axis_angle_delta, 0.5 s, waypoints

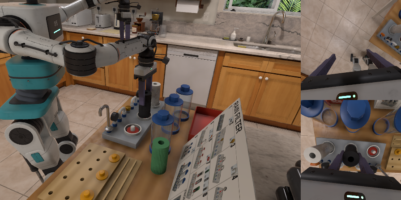R 537 -195 124, 2 -1 -100, -56 -83 0, 54. L 460 252 295, 0 0 -100, 21 -98 0, 128. Base. Camera 422 -960 536, 16 87 -47, 99 -15 5

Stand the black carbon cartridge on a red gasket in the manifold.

right position: 0.0 0.0 -0.6; rotation: -0.77 -0.62 -0.16 0.2; gripper: 7.3
left position: 0.0 0.0 0.0
base: 0.0 0.0 0.0
